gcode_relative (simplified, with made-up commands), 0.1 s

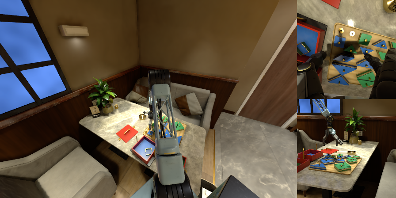R 629 -361 169, 0 0 -100, 57 -82 0, 118, tips 0 -74 176, 30 121 160, 0 67 178, -30 121 160. Base. Camera 12 150 1020, 67 -50 -55, -60 -80 0

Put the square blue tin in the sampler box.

G91 G1 X-2.5 Y8.8 Z-15.6 A-0.1 B0.0 C0.9 S102.1
M100 (thumb) 0.0 2.6 0.1
M100 (middle) 0.0 -3.2 0.1
